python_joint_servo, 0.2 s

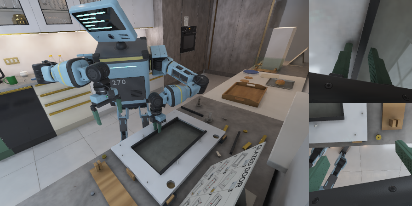R joints 120 19 -90 89 -82 90 -157, 504 -45 262, 4 4 -100, 74 -68 0, 110. L joints 84 46 -86 122 -113 87 23, 377 183 52, 1 1 -100, 79 61 1, 28. Torso joints 458. Base. Camera 1066 128 610, -88 6 -47, 10 99 -5
right.servo_j([2.090, 0.333, -1.576, 1.559, -1.435, 1.571, -2.741])
right.gripper.move(0.110)
left.servo_j([1.474, 0.807, -1.504, 2.130, -1.978, 1.522, 0.406])
left.gripper.move(0.028)
torso.move(0.458)
base.move(0.000, 0.000, 0.000)

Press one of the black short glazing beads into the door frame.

left.servo_j([1.474, 0.806, -1.503, 2.128, -1.977, 1.522, 0.405])
